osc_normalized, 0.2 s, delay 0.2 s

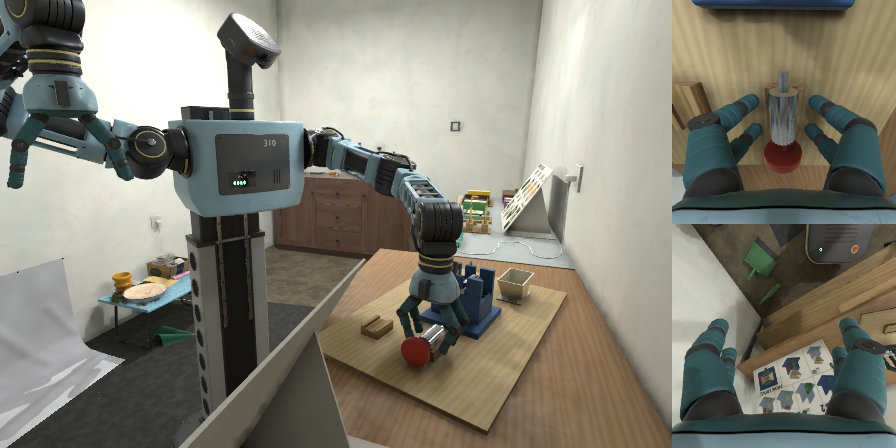R 330 -384 356, 0 0 -100, 0 100 0, 112, tips 19 -66 131, 19 66 131, -19 66 131, -19 -66 131. L 602 109 42, -1 0 -100, 98 22 0, 51, tips 18 33 131, 19 -34 131, -19 -33 131, -19 33 131. Base. Camera 1002 -423 416, -77 59 -24, 61 79 0

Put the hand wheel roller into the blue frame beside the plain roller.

[0.000, 0.000, 0.000, 0.000, 0.000, 0.000, -1.00, 0.000, 0.000, 0.000, 0.000, 0.000, 0.000, 0.000, 0.000, 0.000, 0.000, 0.000, 0.000, -0.003, 0.002, -0.002, 0.000, 0.000, 0.000, 0.27, 0.000, -0.016, 0.000, 0.000, 0.017, 0.000, 0.000, 0.017, 0.000, 0.000, -0.017, 0.000, 0.000, 0.000, 0.000]
